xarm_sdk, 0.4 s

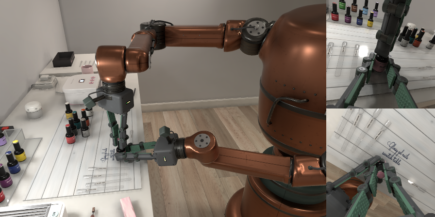R 594 -458 72, 0 -1 -100, 9 -100 1, 16. L 589 -449 25, 41 -88 -24, -90 -43 0, 28. Camera 1014 41 532, -70 -54 -48, -61 79 0
right.set_servo_cartesian([594.3, -457.9, 71.5, 179.3, 0.3, 4.9])
right.set_gripper_position(98)
left.set_servo_cartesian([589.3, -449.5, 25.0, -180.0, -75.9, -64.9])
left.set_gripper_position(172)

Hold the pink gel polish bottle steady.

right.set_servo_cartesian([594.3, -458.5, 71.6, 179.4, 0.2, 4.9])
right.set_gripper_position(160)
left.set_servo_cartesian([589.2, -449.4, 24.3, -180.2, -76.0, -64.7])
left.set_gripper_position(0)
